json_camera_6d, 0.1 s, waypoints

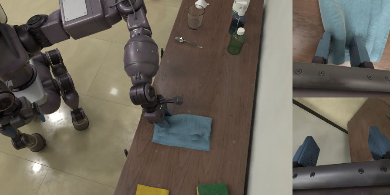R -401 85 832, 5 52 85, 88 -42 20, 94. L 74 85 960, 51 56 66, -27 83 -49, 38. Camera 1691, -5 -52 -85
{"right": {"position": [-0.401, 0.085, 0.832], "rotation": [-0.463, -0.745, 0.480, 0.885, -0.421, 0.201], "gripper": 0.094}, "left": {"position": [0.074, 0.085, 0.960], "rotation": [0.821, -0.075, -0.566, -0.265, 0.828, -0.494], "gripper": 0.038}}

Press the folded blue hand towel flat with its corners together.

{"right": {"position": [-0.401, 0.085, 0.832], "rotation": [-0.464, -0.745, 0.479, 0.885, -0.421, 0.201], "gripper": 0.094}, "left": {"position": [0.073, 0.086, 0.959], "rotation": [0.806, -0.017, -0.592, -0.256, 0.891, -0.374], "gripper": 0.038}}
